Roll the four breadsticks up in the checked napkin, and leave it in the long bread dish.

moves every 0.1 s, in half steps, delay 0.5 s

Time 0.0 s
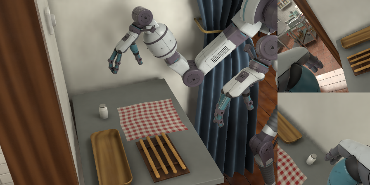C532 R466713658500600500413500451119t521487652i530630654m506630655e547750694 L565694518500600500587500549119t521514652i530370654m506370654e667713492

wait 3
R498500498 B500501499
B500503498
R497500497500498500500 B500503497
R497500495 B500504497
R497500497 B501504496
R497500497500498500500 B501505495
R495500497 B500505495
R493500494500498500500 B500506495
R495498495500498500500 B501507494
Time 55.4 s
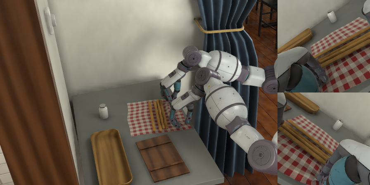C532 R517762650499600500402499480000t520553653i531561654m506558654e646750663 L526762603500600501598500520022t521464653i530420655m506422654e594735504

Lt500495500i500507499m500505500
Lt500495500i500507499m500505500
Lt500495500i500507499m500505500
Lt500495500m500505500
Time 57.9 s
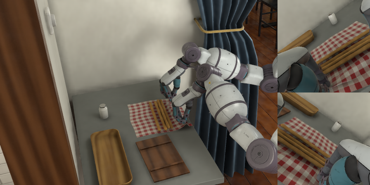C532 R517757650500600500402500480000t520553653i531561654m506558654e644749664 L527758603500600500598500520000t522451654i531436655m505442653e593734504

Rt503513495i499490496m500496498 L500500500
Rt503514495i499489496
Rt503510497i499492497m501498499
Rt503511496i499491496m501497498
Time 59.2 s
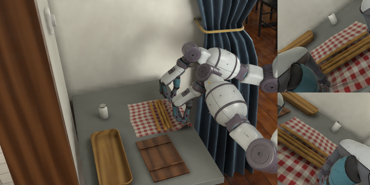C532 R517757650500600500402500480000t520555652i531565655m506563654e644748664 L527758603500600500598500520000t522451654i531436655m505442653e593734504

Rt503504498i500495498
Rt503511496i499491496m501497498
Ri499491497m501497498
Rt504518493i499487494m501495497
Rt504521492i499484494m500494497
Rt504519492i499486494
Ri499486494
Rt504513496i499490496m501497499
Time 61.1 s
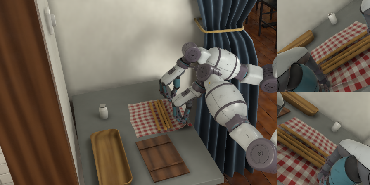C532 R517757650500600500402500480000t519554652i531564655m505563654e644749664 L527758603500600500598500520000t522451654i531436655m505442653e593734504

Rt504519492i498486494
Rt504520492i498485494m501494497
hold
Rt505518493i500485494
Rt505516494i500487495m501495498
Rt504515494
Ri498488495
Rt504514495i499489495m500496498
hold
Ri499488495
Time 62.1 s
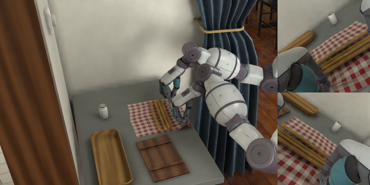C532 R517757650500600500402500480000t519555652i530564655m506563654e644749664 L527758603500600500598500520000t522451654i531436655m505442653e593734504

Rt504515494m501495497
Rm501495498
hold
Rt504517494i499486495
Rt504516494i499487495m500495497
Rt504513496i499489496m500496498
Rt503507498i499493497m500498499
hold
Rt503506498i500494498m500499499
Rt503507498m500498499
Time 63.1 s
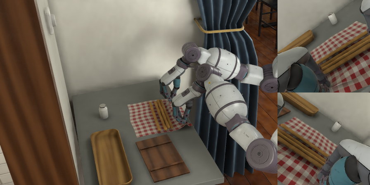C532 R517757650500600500402500480000t519555652i530564655m506563654e644749664 L527758603500600500598500520000t522451654i531436655m505442653e593734504

Rt503508497i500492497
hold
Rt503507498i499493497m501498499
Rt503509497i499492497m501497499
Rt503511496i499491496m501497498
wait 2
Rt504517493i498487494m500494497
Rt504519492i498485494
Rt504520492m500493497
hold
Rt505515495i500487495m501495498
Rt504511496i500490496m501497498
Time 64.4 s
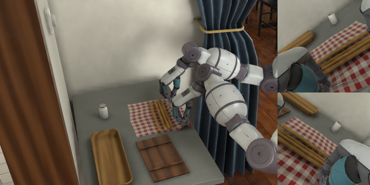C532 R517757650500600500402500480000t519555652i530565654m506563654e644749664 L527758603500600500598500520000t522451654i531436655m505442653e593734504

Rt504508497i500492497m501498499
hold
Rt504512496i499490496m501496498
Rt504517494i499487495m501495498
Rt504517493i499487494m500494497
Rt504513495i499489496m500496498
Rt503510496i499491496
Rt504514495i499488496m501495498
Rt504515495i499488495
Rt504516494i499487495m500495497
Rt503509497i500492497m500497498
Rt503508497i500493497m500498498
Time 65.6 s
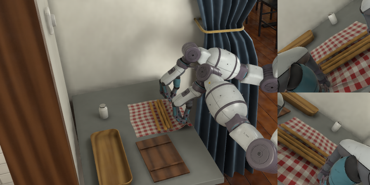C532 R517757650500600500402500480000t519554652i530564655m506563654e644749664 L527758603500600500598500520000t522451654i531436655m505442653e593734504

Rt504509497
Rt504512496i499491496m501496498
Rt504518493i499486494m501494497
Rt504519493
Rt504517493
Rt504515494i498487495m500494498
Ri498488495m500495498
Rt504513495
Rt503510496i499491496m501497498
hold
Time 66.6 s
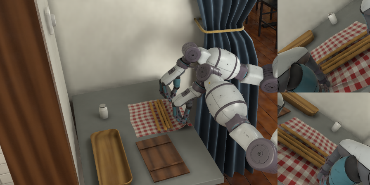C532 R517757650500600500402500480000t519555652i531564655m506563654e644749664 L527758603500600500598500520000t522451654i531436655m505442653e593734504

Rt504513495i498489496m501496498
Rt505522491i498484493m500493496
Rt505523490i498483492m500492496
Rt505519493i499485494m500493497
Rt505518493m501494497
Ri500486494
R500502500t505514495i500488495m501496498
R500504500t504501498i500499498m500505499
R502506499501500497500t503484501i501513500m500515500
R504506500t502476501i500519500m500520500
R503504501m500515501
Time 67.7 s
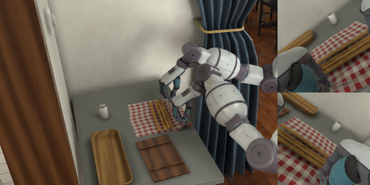C532 R517757650500600500402500480000t519555652i529565655m506563654e644749664 L527758603500600500598500520000t522451654i531436655m505442653e593734504

R503506501t500487501i500511500m500509501
R502506499i500504500
R502506499
R500504500
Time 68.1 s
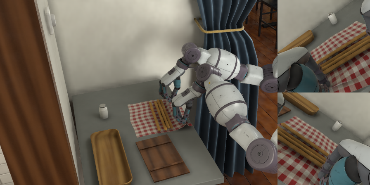C532 R517758650501600500402501480002t521549652i530570654m506572653e644749664 L527758603500600500598500520000t522451654i531436655m505442653e593734504

hold
hold
hold
hold
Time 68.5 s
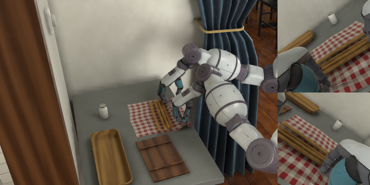C532 R517759650501600500402501480033t521531653i530585654m506585655e645749664 L527758603500600500598500520000t522451654i531436655m505442653e593734504

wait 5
R500502500
R503508501
R504512500
R503512501
R500508500
R500510500
Rm500501500
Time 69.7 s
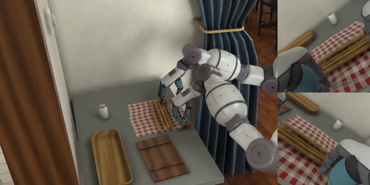C532 R517760650501600500402501480034t521530653i530585655m506585655e645749664 L527758603500600500598500520000t522451654i531436655m505442653e593734504

hold
hold
hold
hold
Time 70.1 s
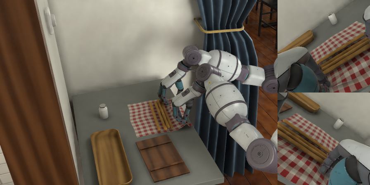C532 R518762651501600500402501480034t521530653i530585654m506585655e646749663 L527758603500600500598500520000t522451654i531436655m505442653e593734504

hold
Rt501501500i500501501
hold
hold
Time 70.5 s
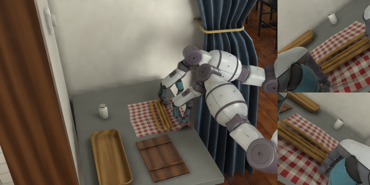C532 R518762651501600500402501480034t521530653i530585654m506585654e647749663 L527758603500600500598500520000t522451654i531436655m505442653e593734504

Ri500502500
hold
hold
hold
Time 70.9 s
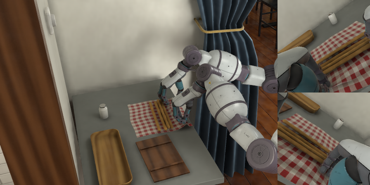C532 R518762651501600500402501480034t521531653i530585655m506585654e647749663 L527758603500600500598500520000t522451654i531436655m505442653e593734504

hold
hold
hold
Ri500502501
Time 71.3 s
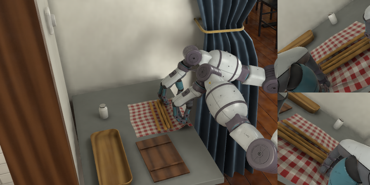C532 R518762651501600500402501480033t522531653i530585654m506585654e647749663 L527758603500600500598500520000t522451654i531436655m505442653e593734504

R498508501500500500500t500504500i500497500m500496500
R496508500t500505500i500496500m500495500
R493508498i500495500m500495500
R491508499t500505500i500495500m500495500
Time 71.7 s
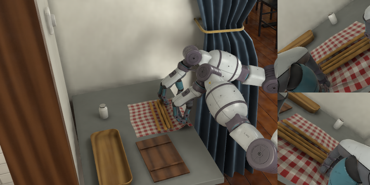C532 R518762651501600500402501480033t522531653i530585654m506585654e647749663 L527758603500600500598500520000t522451654i531436655m505442653e593734504

Rt500505500i500495500m500495500
R497508499t500505500i500495500m500495500
Rt500506500i500495500m500495500
Rt500506500i500495500m500495500
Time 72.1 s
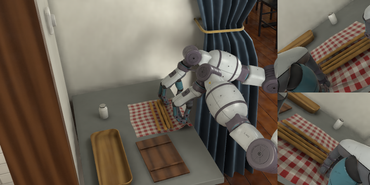C532 R517762650501600500402501480028t521533653i530582654m506582654e647749663 L527758603500600500598500520000t522451654i531436655m505442653e593734504

Rt500506500i500495500m500495500
Rt500507499i500495500m500495500
Rt500507499i500495500m500495500
Rt500507499i500494500m500495500
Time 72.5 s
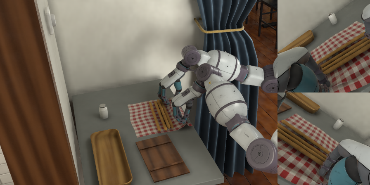C532 R517762650501600500402501480018t521537654i530576655m506576654e645749663 L527758603500600500598500519000t522451654i531436655m505442653e593734504

Rt500505500i500494500m500495500
Rt500504500i500494500m500495500
Rt500504500i500493499m500495500
Rt500505500
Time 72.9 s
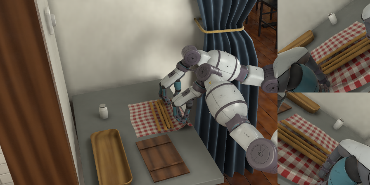C532 R517762650501600500402501480007t521543654i530571655m506570655e645749663 L527758603500600500598500520000t522451654i531436655m505442653e593734504

Rt500506500
Rt501508497i500492497m500496498
Rt502520492i499485494m501492496
Rt504530487i498479491m501488494
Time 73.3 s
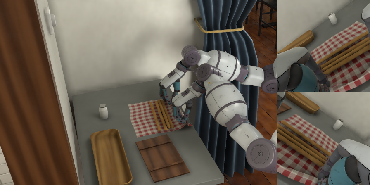C532 R516762650500600500402500480000t521548654i530565656m506564655e645749663 L527758603500600500598500520000t522451654i531436655m505442653e593734504

Rt504531486i498479490
hold
hold
hold
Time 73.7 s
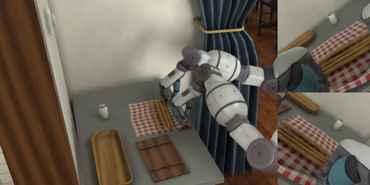C532 R516762650501600500402501480000t521550654i530561655m506562655e645749663 L527758603500600500598500519000t522451654i531436655m505442653e593734504

Ri498479490
hold
R498502501 L498500501
R498488501 L494496500
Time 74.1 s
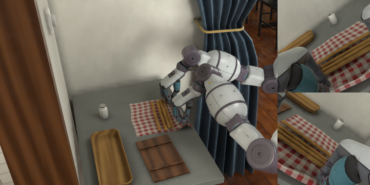C532 R516762650501600500402501480000t520553653i530561655m506558653e645749663 L527758603500600500598500520000t522451654i531436655m505442653e593734504

R498474501 L489492498
R497464499 L489490498
R499470498 L492492497
R499484498
hold
Rt502498501i499503500m500507501
hold
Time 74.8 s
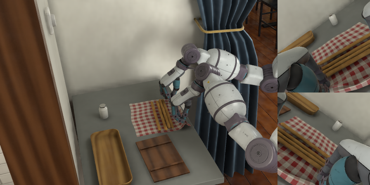C532 R516758650501600500402501480000t520553653i531561655m506558653e644749664 L525756603500600500598500520000t522451654i531436655m505442653e592733505

hold
Rt502508498i499494498m501500500
Rt503516495i499489496m501495498
hold
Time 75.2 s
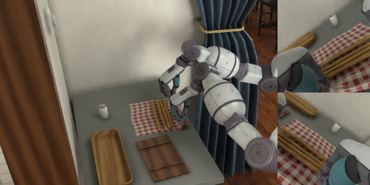C532 R516755650501600500402501480000t520553653i531561655m506558653e643748664 L525756603500600500598500520000t522451654i531436655m505442653e592733505

Rt503507498i500494498m500498499
Rt502504498i500496498m500499499
Rt502503499
Rt502507498i499494498m500498499
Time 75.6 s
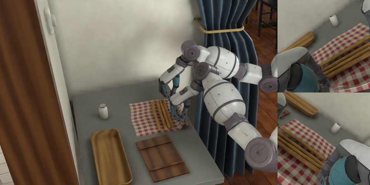C532 R516755650501600500402501480000t520553653i530565655m506564654e643748664 L525755603500600500598500520000t522451654i531436655m505442653e592733505

Rt504518493i499488495m500495497
hold
Rt503512495i500491496m500496498
Rt504516494i499488495m501495498
Rt504519492i499486494m501494497
Rt505522491i499484493m501493497
hold
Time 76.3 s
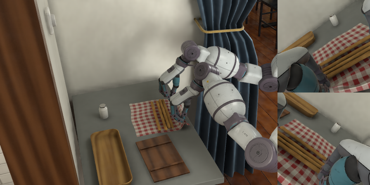C532 R516755650501600500402501480000t519554653i530564655m506563654e643748664 L525756603500600500598500520000t522451654i531436655m505442653e592733505

Rt505522491i499484493
Rt504520492i498486494m500494497
Rt504519492
Ri498487494m500495497
Rt504518493
hold
Rt505521491i499485493m501494497
Rt505522491i499484493
hold
Rt505523490i499483493
Rt505522491i499484493
Rt505521491
Rt505520492i500485494
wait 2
Rt504518493i500487494m500495497
Rt504517494i499487495m500495498
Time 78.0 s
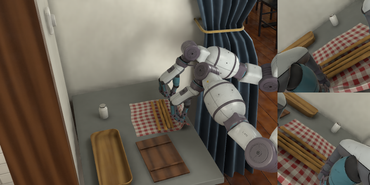C532 R516755650501600500402501480000t519554652i529564654m506563654e643748664 L525756603500600500598500520000t522451654i531436655m505442653e592733505

hold
Rt504517493
Rt503509497i500493497m501498499
Rt503507497i500494497
Rt503509497i500492497
Rt504516494i499488495m500495497
Rt505523490i499483493m500493496
Rt504520492i499486494m500494497
hold
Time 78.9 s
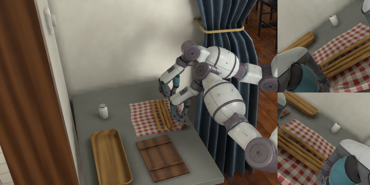C532 R516755650501600500402501480000t519554652i530564655m506563654e643748664 L525756603500600500598500520000t522451654i531436655m505442653e592733505

Rt504520492i497486494
Rt504519492i498487494
Rt504518493
hold
Rt505520492i499486494
hold
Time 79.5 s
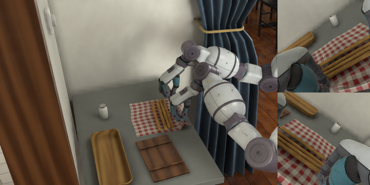C532 R516755650501600500402501480000t519554652i531563654m505562653e643748664 L525756603500600500598500520000t522451654i531436655m505442653e592733505

Ri498486494
Rt504518493i498487495
hold
Rt504517494i498487495m501495498
Rt504514495i498490495m501496498
Rt503511496i498491496m501497498
Rt503509497i500493497m500498499
Rt504514495i499489496m500496498
Rt504516494i499488495m500495498
Rt504514495i499489496m501496498
